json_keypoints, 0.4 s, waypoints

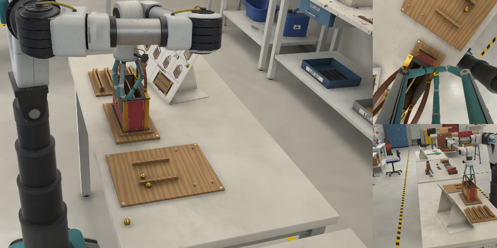R 319 35 158, 0 0 -100, -100 9 0, 10, tips 0 -7 199, 8 5 198, -13 13 199. Base. Camera -138 -1256 909, 41 75 -53, 90 -43 8
{"arm": {"points": [319.8, 34.9, 278.2, 334.4, 33.3, 158.2, 304.4, 35.9, 158.3], "thumb": [0.0, -7.1, 199.1], "index": [7.9, 4.7, 197.7], "middle": [-12.7, 12.9, 199.5]}, "base": [0.0, 0.0, 0.000]}

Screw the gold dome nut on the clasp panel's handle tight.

{"arm": {"points": [319.7, 34.2, 278.4, 344.5, 27.9, 158.4, 295.2, 41.8, 158.5], "thumb": [-1.0, 13.9, 191.1], "index": [-21.3, 4.7, 186.7], "middle": [19.3, -22.2, 177.5]}}
